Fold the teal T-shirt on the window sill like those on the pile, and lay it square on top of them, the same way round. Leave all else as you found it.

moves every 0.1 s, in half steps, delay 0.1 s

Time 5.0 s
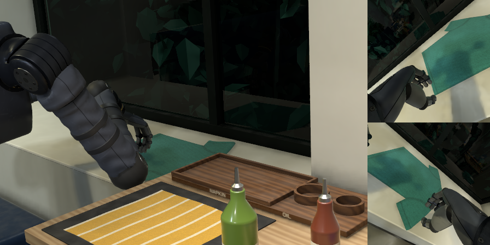C516 R452634677500600500574500568030t515525624i521569626m504569625r488570622l473572609e458618590 L414637735500600500428500430029t515476625i521431625m504431626r488430622l472428609e320599695

R482542504 L513530516502504501500
R484538503500502500500 L511526510502504501500
R489532502 L507522509501504498500
R492524499 L506518507
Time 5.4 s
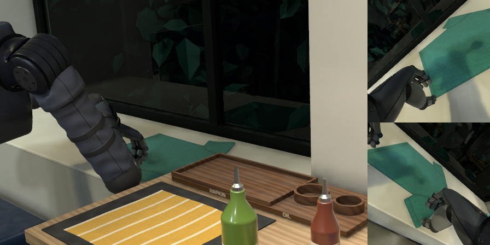C516 R448644678500600500575500566030t515525624i521569626m504569625r488570622l473572609e454620588 L418645738499600500426500433030t515476625i521431625m504431626r488430622l472428609e324600695

R494518498 L505512504500502500500
R498510499 L502506501
hold
hold
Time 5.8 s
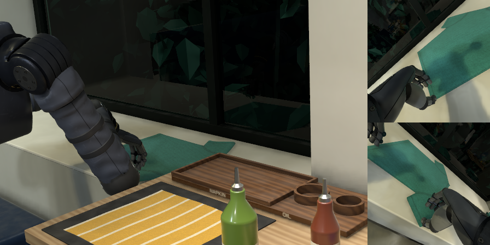C516 R447647678500600500575500566030t515525624i521569626m504569625r488570622l473572609e453621587 L418647739500600500425500434030t515476625i521431625m504431626r488430622l472428609e325601694

hold
R500502500 L499504502
R502506501 L501508503
R502512501 L501512503
R502514501 L501514503
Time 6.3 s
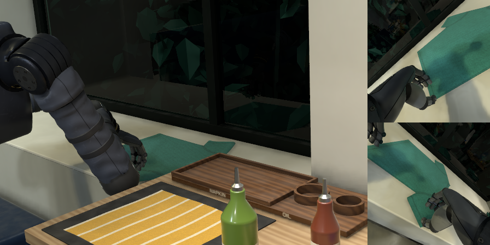C516 R447648678500600500575500566030t515525624i521569626m504569625r488570622l473572609e453621587 L418648740500600500425500434030t515476625i521431625m504431626r488430622l472428609e325601694

R500514500 L501516503
R500514500502502501500 L501514503
R500512500 L499512502
R500508500500500500500 L499510502
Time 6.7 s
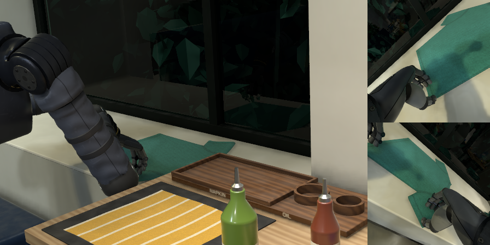C516 R447651678500600500575500566030t515525624i521569626m504569625r488570622l473572609e452621586 L419651740500600500425500434030t515476625i521431625m504431626r488430622l472428609e326602693

R500504500
hold
hold
R500502500 L500500500
L500504500
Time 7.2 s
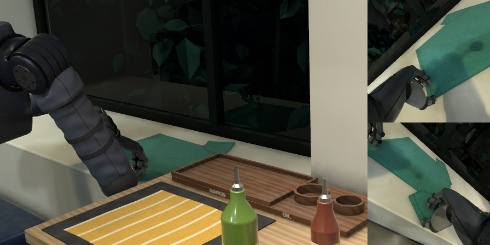C516 R447652678500600500575500566030t515525624i521569626m504569625r488570622l473572609e452622586 L418652740500600500425500434030t515476625i521431625m504431626r488430622l472428609e326602693

R500502500 L500506500
R500502500 L501506498
R500504500 L500504500
L500506500
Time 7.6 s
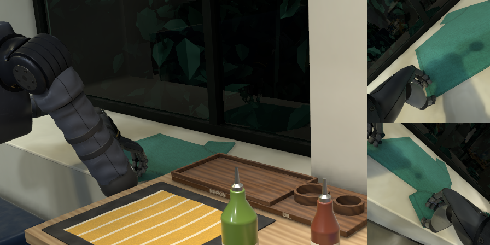C516 R447653678500600500575500566030t515525624i521569626m504569625r488570622l473572609e452622586 L419653740500600500425500434030t515476625i521431625m504431626r488430622l472428609e326602693

L500506500
R500502500 L500508500m500499500
L500510500
hold
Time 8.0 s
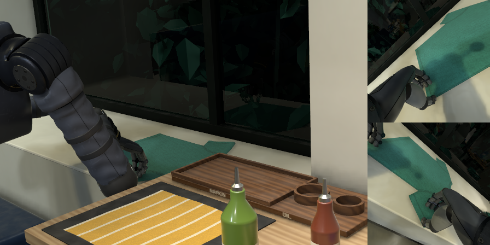C516 R447653678500600500575500566030t515525624i521569626m504569625r488570622l473572609e452622586 L419654741500600500425500434029t515476625i521432625m504432625r488430622l472428609e326603693

R502502501t500503500i500497500m500499500r500494500l500493500 L498510499t500499500i500501501m500500501r500501500l500501500
Rt501508499i500495499m500498500
R500504500t501512497i500493498m500497499r500494500 Lr500501500
Rt501509498m500497499r500496500l500497500 L496512499
Rt500503500i500498500l500498500
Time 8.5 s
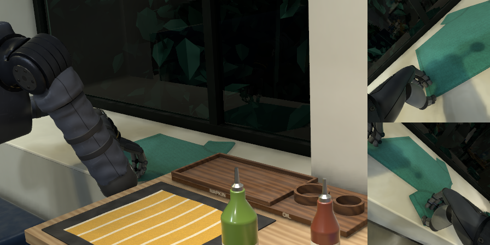C516 R447653678500600500575500566020t516531623i521565625m504568625r488564622l473565609e452622585 L419654741501600501425501434027t515475625i521433626m504433625r488431622l472429609e327603693

Rt499497501i500501501m500499500 Li501499500
Rt499496501r500499500l500499500 Lm499498500
R502504501i500500501m500499501r500498500l500498500 L499510497
Rt500498501 L499510497i500499500
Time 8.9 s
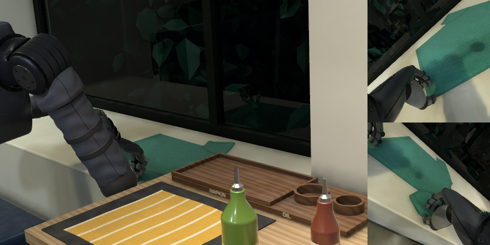C516 R447654678500600500575500566017t515532623i521563625m504566624r488561622l472563609e452622585 L419654741501600501425501434027t515475625i521433625m504433625r488431622l472429609e326603693

hold
R500504500t500498501i500501500 Lt500496499i500501500m501500500r500506500l500506500
Rt500497501i500502500m500501500r500503500l500503500 Lt501490498i500505499m501502500
Rt500496500i500504500r500506500l500506500 L498512499t501484496i500508498m501503499
Rr500507500l500507500 Lt502485496i500508498m500504499r500502500
